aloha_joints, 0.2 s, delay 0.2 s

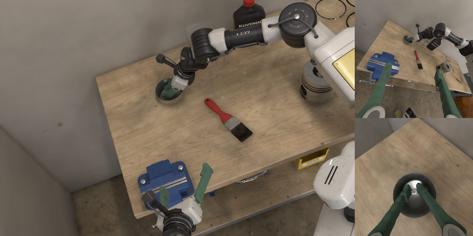R joints 135 35 -115 70 -47 3 -65, 832 -339 31, 50 12 -86, 24 -97 0, 15. L joints 121 42 -54 128 -64 -1 -36, 535 37 289, 35 -78 -53, -68 -59 43, 124. Torso joints 356. Camera 233 347 1279, 35 -40 -85, -88 -44 -15
[2.113, 0.738, -0.942, 2.232, -1.118, -0.022, -0.637, 1.00, 2.348, 0.616, -2.002, 1.224, -0.826, 0.044, -1.136, 0.12, 0.356]

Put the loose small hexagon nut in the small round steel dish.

[2.119, 0.737, -0.938, 2.230, -1.120, -0.019, -0.633, 1.00, 2.335, 0.620, -2.002, 1.228, -0.810, 0.031, -1.137, 0.00, 0.355]
